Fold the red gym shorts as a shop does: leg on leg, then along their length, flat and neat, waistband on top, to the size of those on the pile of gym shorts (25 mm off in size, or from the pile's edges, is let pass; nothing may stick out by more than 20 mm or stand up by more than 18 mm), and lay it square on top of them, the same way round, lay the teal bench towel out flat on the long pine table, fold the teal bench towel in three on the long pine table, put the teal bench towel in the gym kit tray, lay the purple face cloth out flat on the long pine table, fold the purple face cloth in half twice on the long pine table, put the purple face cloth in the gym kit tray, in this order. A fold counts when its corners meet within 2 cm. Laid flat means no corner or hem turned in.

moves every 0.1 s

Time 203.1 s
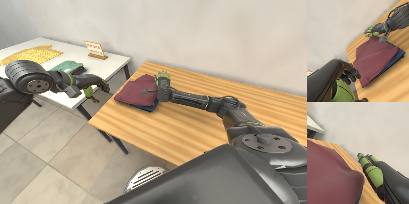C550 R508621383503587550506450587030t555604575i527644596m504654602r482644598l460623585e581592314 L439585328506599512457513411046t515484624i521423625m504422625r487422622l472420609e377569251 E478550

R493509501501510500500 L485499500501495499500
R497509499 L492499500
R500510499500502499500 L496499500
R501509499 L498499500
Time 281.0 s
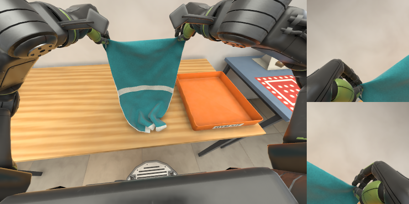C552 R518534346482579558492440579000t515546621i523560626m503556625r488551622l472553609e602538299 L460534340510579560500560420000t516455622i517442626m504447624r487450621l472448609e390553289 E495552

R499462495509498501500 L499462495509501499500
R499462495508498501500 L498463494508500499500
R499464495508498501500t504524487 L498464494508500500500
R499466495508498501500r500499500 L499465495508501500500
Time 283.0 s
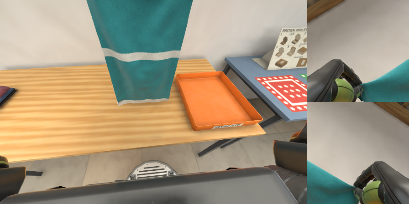C552 R517493341475557578489418556000t514546621i518560626m504556626r488550622l472553609e599524297 L459493336513557581499582443000t516455622i517442626m504447624r487450621l472448609e394535291 E495552

R500499498
hold
hold
hold
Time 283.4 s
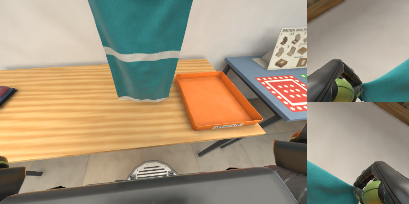C552 R517493341475557578489418556000t514546621i518560626m504556626r488550622l472553609e599524297 L459493336513557581499582443000t516455622i517442626m504447624r487450621l472448609e394535291 E495552

L500499498
hold
hold
hold
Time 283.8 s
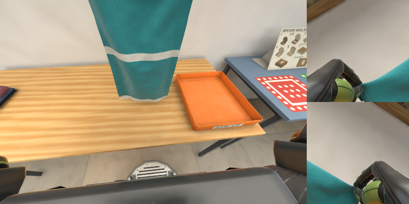C552 R517493341475557578489418556000t514546621i518560626m504556626r488550622l472553609e599524297 L459493336513557581499582443000t516455622i517442626m504447624r487450621l472448609e394535291 E495552

hold
hold
hold
hold
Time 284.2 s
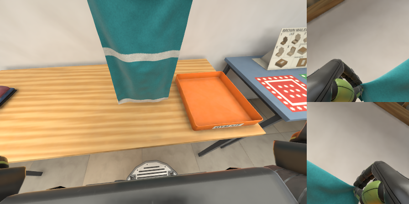C552 R517493341475557578489418556000t514546621i518560626m504556626r488550622l472553609e599524297 L459493336513557581499582443000t516455622i517442626m504447624r487450621l472448609e394535291 E495552

hold
hold
hold
hold
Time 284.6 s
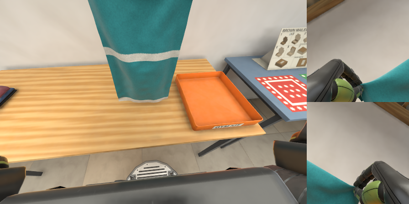C552 R517493341475557578489418556000t514546621i518560626m504556626r488550622l472553609e599524297 L459493336513557581499582443000t516455622i517442626m504447624r487450621l472448609e394535291 E495552

hold
hold
hold
hold
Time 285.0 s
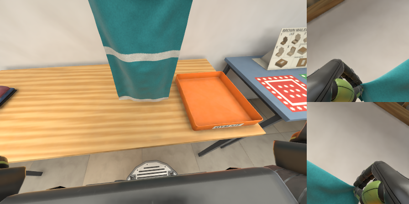C552 R517493341475557578489418556000t514546621i518560626m504556626r488550622l472553609e599524297 L459493336513557581499582443000t516455622i517442626m504447624r487450621l472448609e394535291 E495552

hold
hold
hold
hold
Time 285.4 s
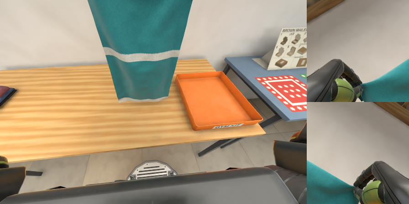C552 R517493341475557578489418556000t514546621i518560626m504556626r488550622l472553609e599524297 L459493336513557581499582443000t516455622i517442626m504447624r487450621l472448609e394535291 E495552

hold
hold
hold
hold
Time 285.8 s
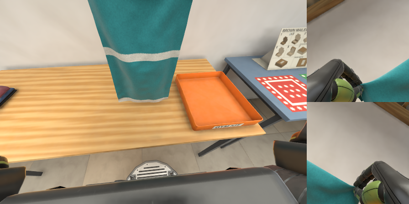C552 R517493341475557578489418556000t514546621i518560626m504556626r488550622l472553609e599524297 L459493336513557581499582443000t516455622i517442626m504447624r487450621l472448609e394535291 E495552

hold
hold
hold
hold
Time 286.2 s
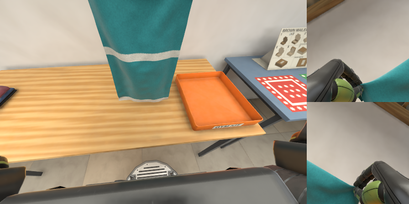C552 R517493341475557578489418556000t514546621i518560626m504556626r488550622l472553609e599524297 L459493336513557581499582443000t516455622i517442626m504447624r487450621l472448609e394535291 E495552

hold
hold
hold
hold
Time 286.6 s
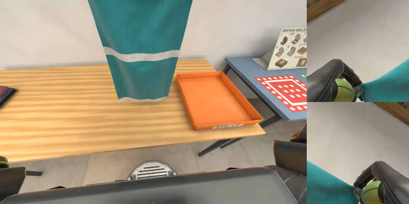C552 R517493341475557578489418556000t514546621i518560626m504556626r488550622l472553609e599524297 L459493336513557581499582443000t516455622i517442626m504447624r487450621l472448609e394535291 E495552

hold
hold
hold
hold
hold
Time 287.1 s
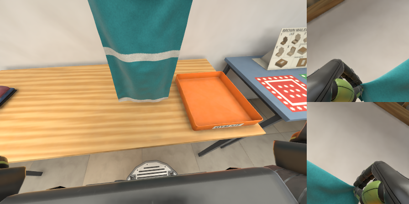C552 R517493341475557578489418556000t514546621i518560626m504556626r488550622l472553609e599524297 L459493336513557581499582443000t516455622i517442626m504447624r487450621l472448609e394535291 E495552

B498502500
B492508500
B486516500
B479524501
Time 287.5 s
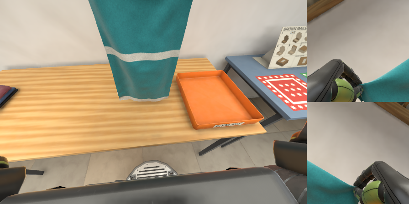C553 R517493341474557578489418557000t514546621i518560626m504556626r488550622l472553609e597523295 L459493336512557581499582442000t516455622i517442626m504447624r487450621l472448609e392535289 E495552

B473531501
L495499496500500500500 B468537501
L498499498 B464542501
B461546501
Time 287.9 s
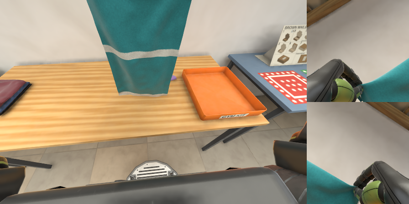C552 R516492340474557578489418556000t514546621i518560626m504556626r488550622l472553609e598523296 L458493335512557581499582443000t516455622i517442626m504447624r487450621l472448609e393535290 E495552

B458550501
B456551501
B455552501
B455552501
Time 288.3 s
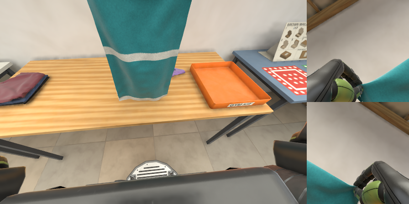C552 R517493341475557578489418556000t514546621i518560626m504556626r488550622l472553609e599524296 L459493336512557581499582443000t516455622i517442626m504447624r487450621l472448609e394535290 E495552

B456551501
B458549502
B461546502
B465541501
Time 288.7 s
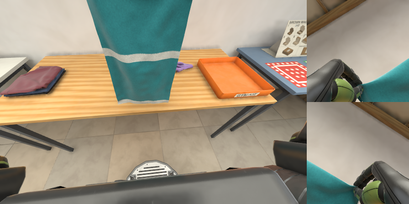C552 R517492341475557578489418556000t514546621i518560626m504556626r488550622l472553609e599524297 L459493336512557581499582443000t516455622i517442626m504447624r487450621l472448609e394535291 E495552

B469536500
B475529500
B481522501
B487515501
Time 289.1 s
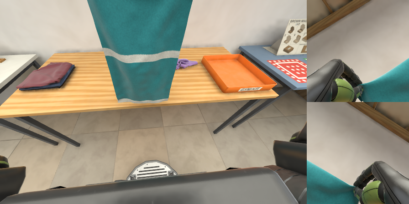C552 R517492341475557578489418556000t514546621i518560626m504556626r488550622l472553609e600524298 L459493336513557581499582443000t516455622i517442626m504447624r487450621l472448609e395535292 E495552

B493508500
hold
hold
hold
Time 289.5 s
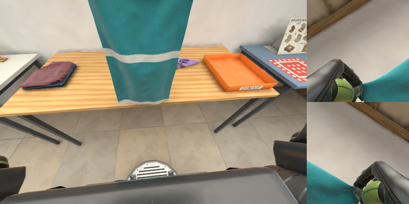C552 R517493341475557578489418556000t514546621i518560626m504556625r488550622l472553609e599524297 L459493336512557581499582443000t516455622i517442626m504447624r487450621l472448609e394535291 E495552

hold
hold
hold
hold
